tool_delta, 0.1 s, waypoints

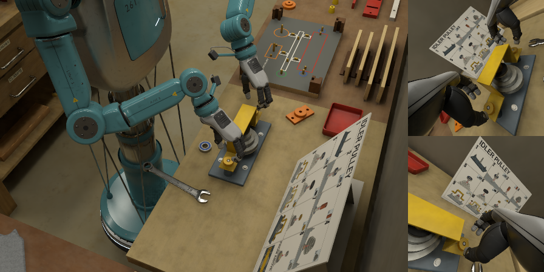R 28 927 775, 0 100 0, 72 0 -69, 40, tips 15 20 124, 24 75 125, 6 75 125. L 113 926 968, 0 100 0, -62 0 79, 39, tips 15 -20 124, 24 -74 125, 6 -75 125. Base. Camera 1899, -3 74 67, 100 4 0

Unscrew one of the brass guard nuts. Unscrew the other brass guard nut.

R500500500500500499501t500499500i500500500m501500500 L499500500500500500502t500501500i500499500m500499500 B499499500
